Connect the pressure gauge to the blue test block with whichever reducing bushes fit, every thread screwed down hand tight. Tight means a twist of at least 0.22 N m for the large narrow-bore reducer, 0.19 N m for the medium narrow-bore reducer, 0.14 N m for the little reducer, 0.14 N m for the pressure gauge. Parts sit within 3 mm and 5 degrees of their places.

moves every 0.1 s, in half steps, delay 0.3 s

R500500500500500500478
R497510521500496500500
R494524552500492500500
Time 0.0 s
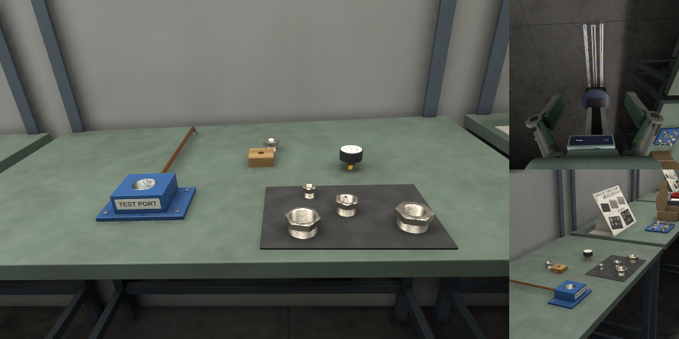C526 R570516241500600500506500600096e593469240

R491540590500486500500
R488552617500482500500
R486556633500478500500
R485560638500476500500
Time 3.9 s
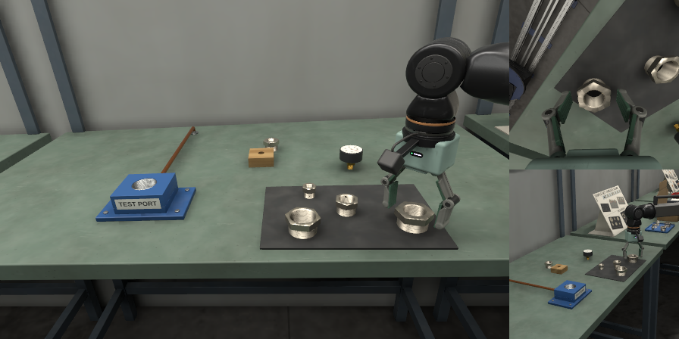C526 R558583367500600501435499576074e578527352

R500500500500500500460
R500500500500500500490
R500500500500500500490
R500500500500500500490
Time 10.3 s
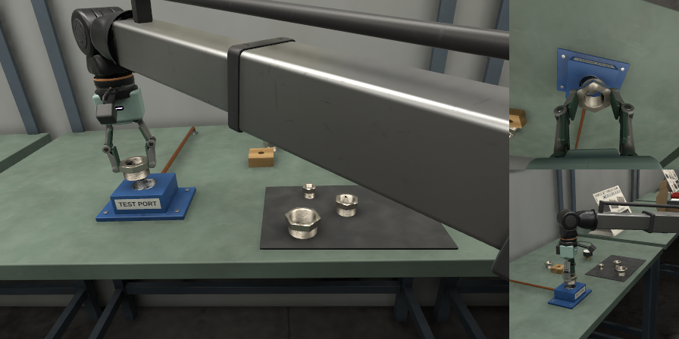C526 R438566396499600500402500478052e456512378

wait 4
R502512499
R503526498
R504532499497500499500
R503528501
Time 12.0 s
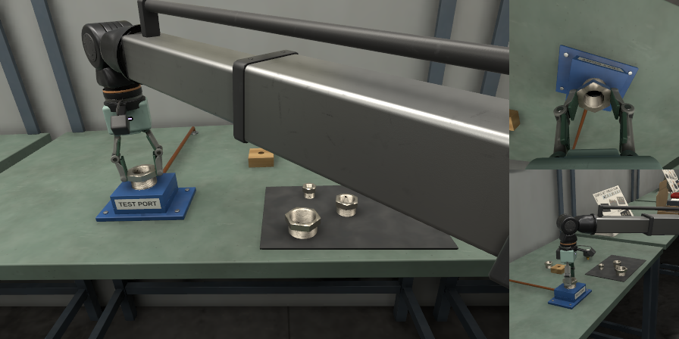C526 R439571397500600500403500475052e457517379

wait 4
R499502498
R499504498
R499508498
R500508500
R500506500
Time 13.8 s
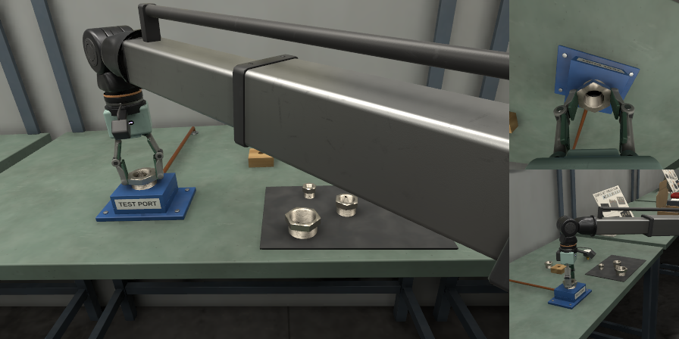C526 R439573397500600500403500475052e457518379

R500502500499628498500
R502502499500638500500
R502502499500642500500
R501502497500642500500
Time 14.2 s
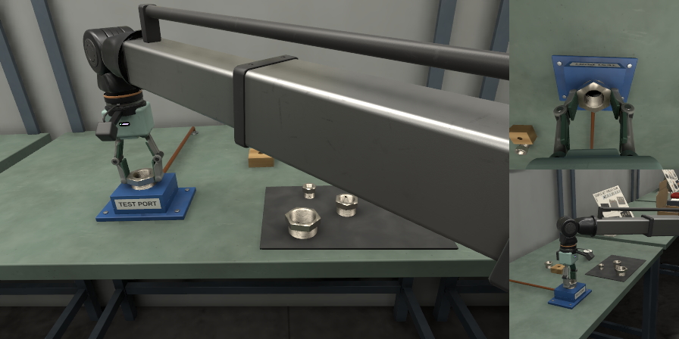C526 R439573397500600499400500499052e457519379

R499502498500644500500
R499502498500644500500
R499502498500644500500
R499502498500644500500
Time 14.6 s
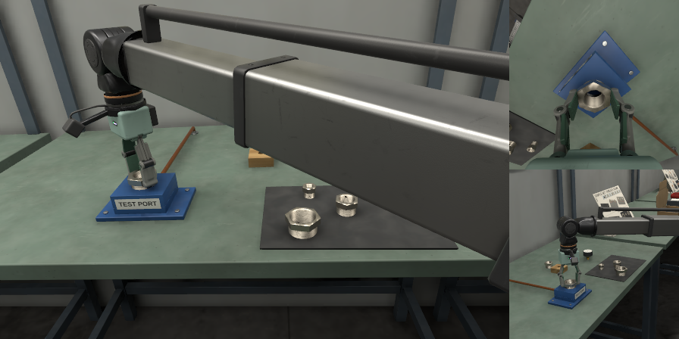C526 R439573397499600500441500581052e457519379

R499502498500642500500
R499502498500642500500
R499502498500642500500
R499502498500644500500
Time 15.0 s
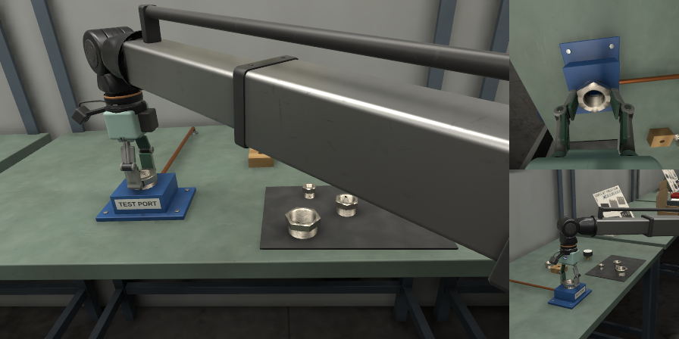C526 R439573397499600500524500597052e457519379

R499502498500644500500
R499502498501644502500
R499502498501644502500
R500502500500644500500
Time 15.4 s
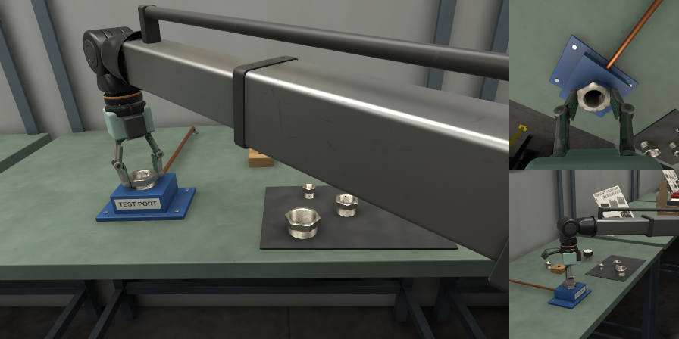C526 R439573397500600501589500545052e457519379

R500502500500642500500
R500500500500642500500
R500500500500644500500
R500500500500644500500
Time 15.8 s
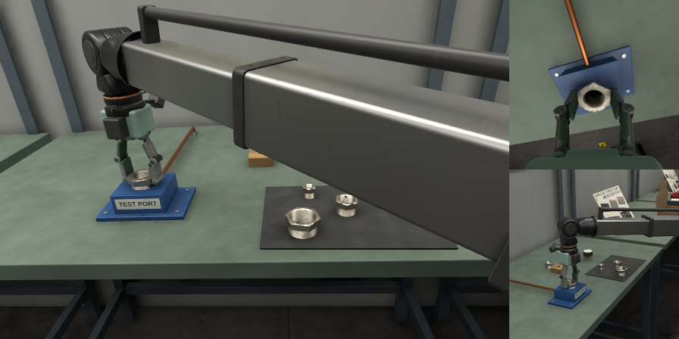C526 R439573397500600501592500461052e457519379

R500500500500644500500
R500500500500636500500
R500500500500600500500
R500502500500558500516
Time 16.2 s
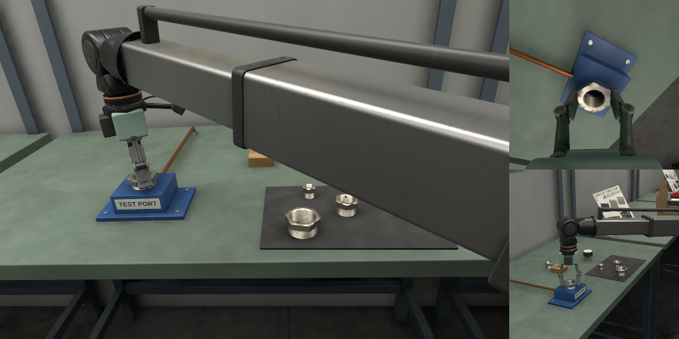C526 R439573397501600500530500405052e456519379

hold
hold
hold
hold
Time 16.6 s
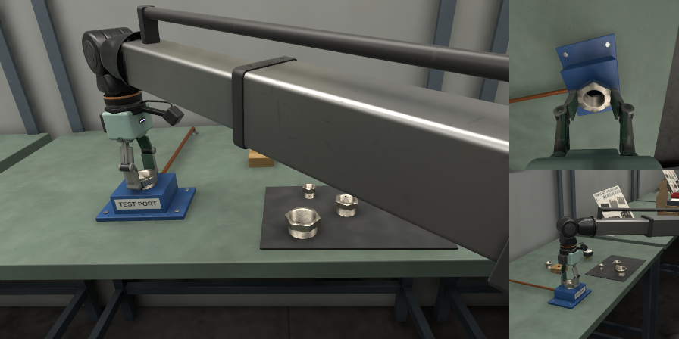C526 R439573397501600500475500403052e456519379

hold
R500500500500492500500
R500500500500450500500
R500500500500404500500
R498500501500368500500
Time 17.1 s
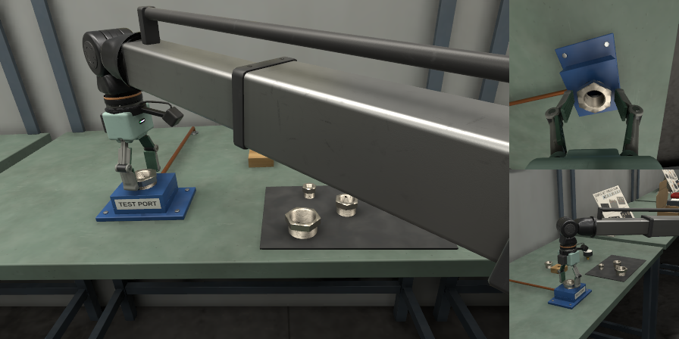C526 R439574397501600500474500403068e456519379

R497498499500356500500
R499498498500354500500
R500498500500354500500
R500500500500352500500
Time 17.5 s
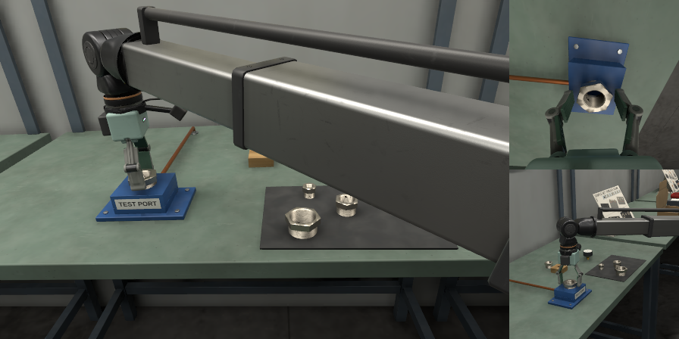C526 R439574397501600500519500402068e456519379

R500500500500352500500
R500500500500352500500
R500500500500354500500
R500498500500354500500
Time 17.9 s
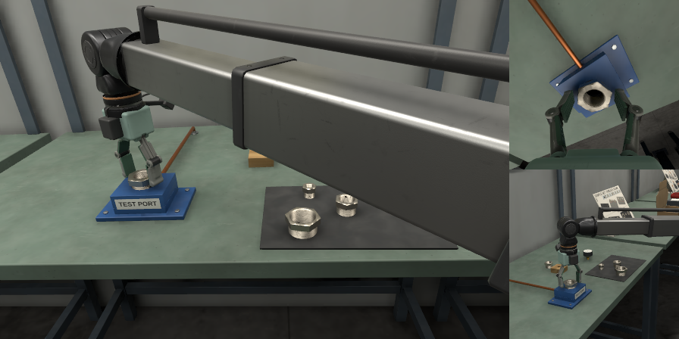C526 R439573397501600501588500453068e456519379

R500498500500354500500
R500498500500352500500
R500500500500352500500
R500500500500352500500
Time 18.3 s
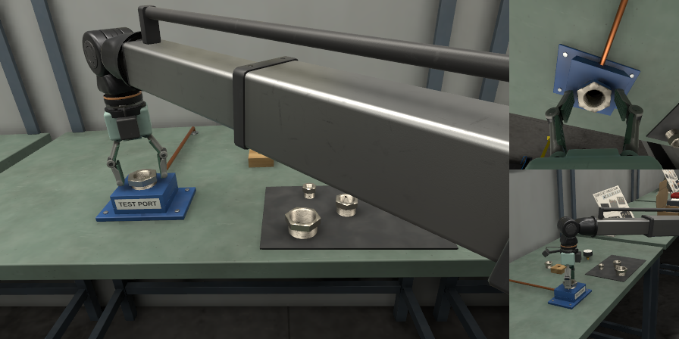C526 R439573397500600501592500539068e457519379

R500500500500354500500
R500500500500354500500
R500498500500352500500
R500498500500352500500
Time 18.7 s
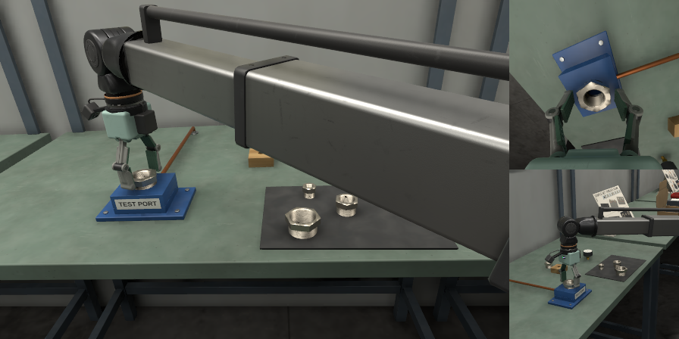C526 R439573397499600500527500596068e457519379

R500498500500352500500
R500500500502354499500
R500500500502356499500
R500500500500364500500
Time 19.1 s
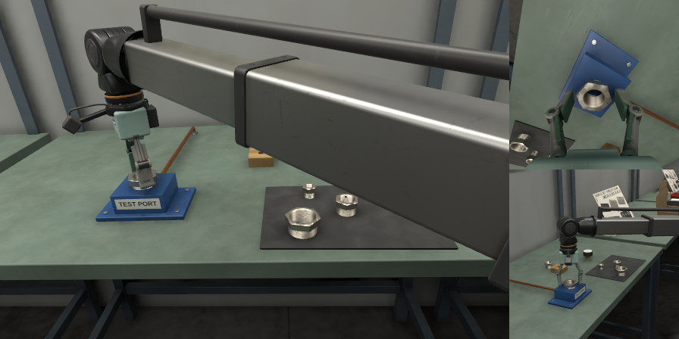C526 R439573397499600499443500582068e457519379

R500500500500382500460
R500500500500422500460
R502500499500460500460
hold
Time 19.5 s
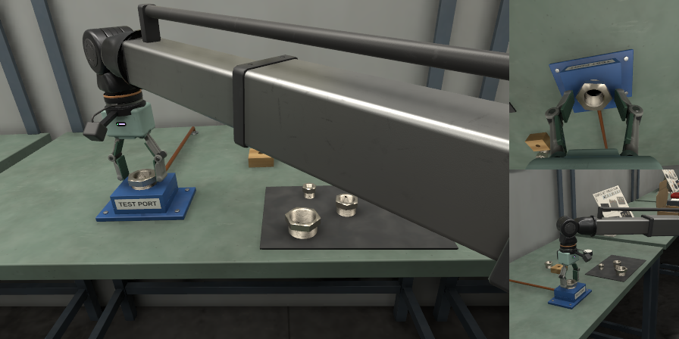C526 R439573397500600499400500509068e457519379

R500500500500498500460
R500500500500500500490
R500500500500500500490
R500500500500500500490
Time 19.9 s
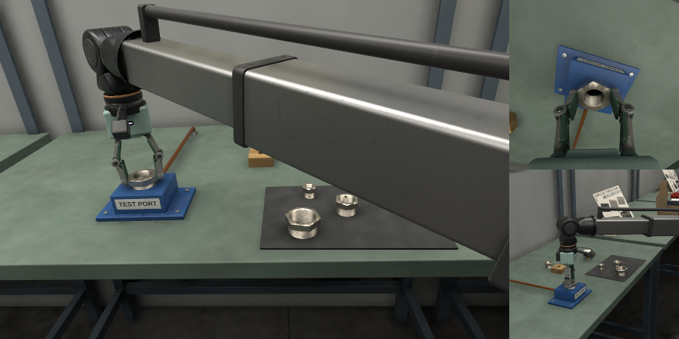C526 R439573397500600499403500474052e457519379

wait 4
R500500500500548500500
R500500500500598500500
R500500500500634500500
R500500500500640500500
R500500500500642500500
R500500500500642500500
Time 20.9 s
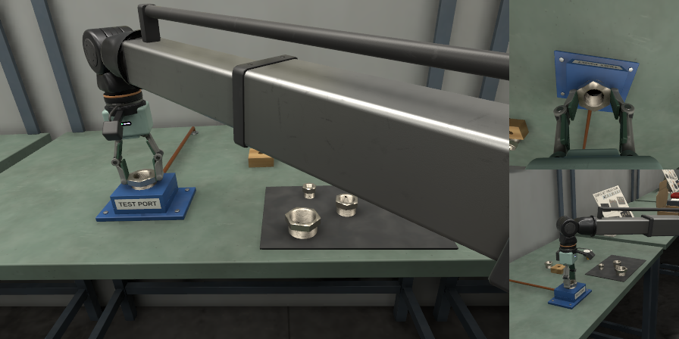C526 R439573397500600499400500498052e457519379

R500500500500644500500
R500500500500644500500
R500500500500644500500
R500500500500644500500
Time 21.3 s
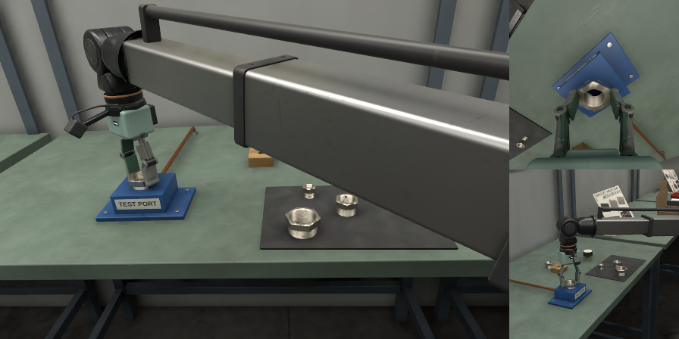C526 R439573397500600499425500566052e457519379

R500500500500644500500
R500500500500644500500
R500500500500642500500
R500500500500642500500
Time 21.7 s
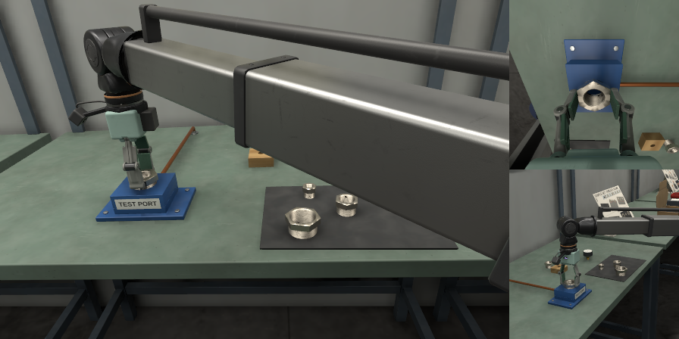C526 R439573397499600500513500599052e457519379

R500500500500642500500
R500500500500644500500
R500500500500644500500
R500500500500644500500
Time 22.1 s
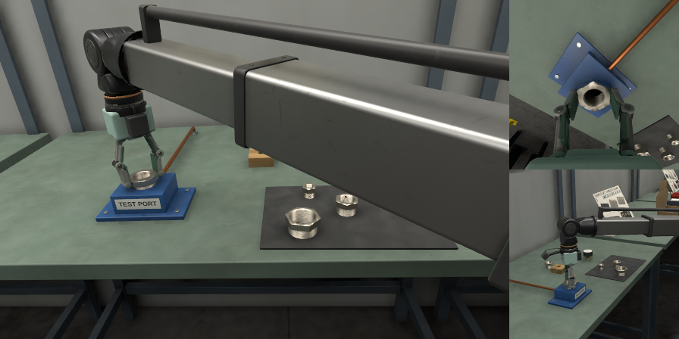C526 R439573397499600500584500555052e457519379

R500500500500644500500
R500500500500644500500
R500500500500644500500
R500500500500642500500
